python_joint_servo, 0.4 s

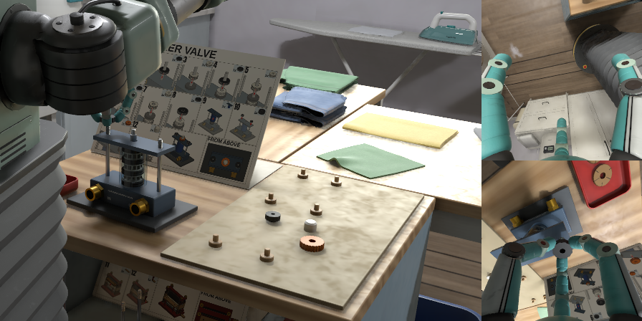R joints 107 19 -113 87 -98 88 -158, 539 -80 1036, 0 0 -100, 97 25 0, 23, tips 0 -18 146, 17 10 146, -18 11 146. L joints 113 59 -83 125 -113 131 -68, 360 276 1176, 0 0 -100, 0 -100 0, 142, tips 0 82 147, 71 -41 147, -71 -41 147. Torso joints 422. Base. Camera -762 -519 1429, 94 12 -33, 15 -99 7
right.servo_j([1.873, 0.324, -1.975, 1.515, -1.711, 1.539, -2.759])
right.gripper.move(0.023)
right.move_thumb(0.000, -0.018, 0.146)
right.move_index(0.017, 0.010, 0.146)
right.move_middle(-0.018, 0.011, 0.146)
left.servo_j([1.971, 1.031, -1.456, 2.174, -1.968, 2.293, -1.196])
left.gripper.move(0.142)
left.move_thumb(0.000, 0.082, 0.147)
left.move_index(0.071, -0.041, 0.147)
left.move_middle(-0.071, -0.041, 0.147)
torso.move(0.422)
base.move(0.000, 0.000, 0.000)

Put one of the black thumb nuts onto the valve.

right.servo_j([1.867, 0.326, -1.977, 1.517, -1.715, 1.533, -2.755])
right.gripper.move(0.009)
right.move_thumb(0.000, -0.005, 0.140)
right.move_index(-0.003, 0.001, 0.135)
right.move_middle(0.001, 0.002, 0.136)
